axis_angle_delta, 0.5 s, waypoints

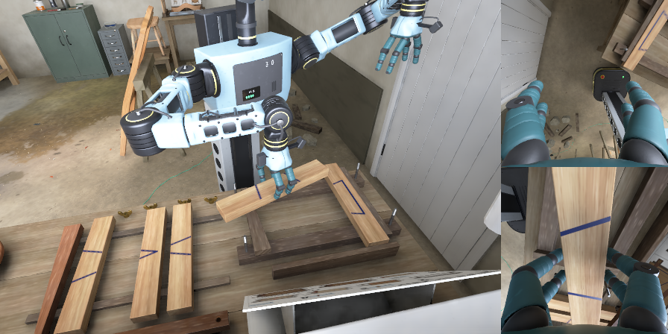R 423 -165 155, 0 -1 -100, 100 -6 0, 51, tips 19 -33 130, 19 34 131, -19 34 131, -19 -33 131. L 390 337 371, 0 0 -100, 0 -100 0, 112, tips 19 66 131, 19 -66 131, -19 -66 131, -19 66 131. Base. Camera 880 -508 676, -68 40 -62, 54 84 -6

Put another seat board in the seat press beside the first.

right position: 3.2 8.8 0.0; rotation: 0.01 0.00 1.00 43.1; gripper: 3.6; thumb: 0.0 2.7 -0.8; index: 0.0 -4.3 -1.8; middle: 0.0 -4.4 -1.8; ring: 0.0 4.3 -1.9
left position: 0.0 0.0 0.0; rotation: -0.74 -0.67 0.09 0.1
base: 0.0 0.0 0.0
